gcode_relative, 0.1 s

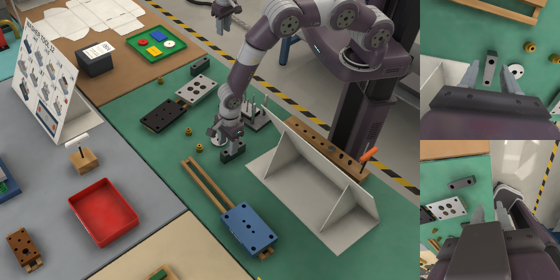R 401 -278 1027, 0 0 -100, -82 -57 0, 30. L 487 252 926, 0 0 -100, 47 -88 0, 48. Base. Camera 709 1157 1974, -12 -66 -74, -99 17 0

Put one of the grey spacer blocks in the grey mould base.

T1 G91 G1 X-0.2 Y0.1 Z0.3
T2 G91 G1 X0.2 Y-0.5 Z-7.3
